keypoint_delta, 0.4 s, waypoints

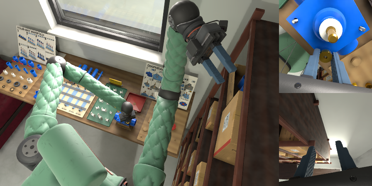R 216 392 314, 41 13 -90, 19 -98 -5, 40. L -77 1369 634, 0 100 0, 95 0 30, 24. Base. Camera 1482, 1 84 55, 100 -1 0

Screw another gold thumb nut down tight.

R500499500 L500500500487500467513500534 B500500500
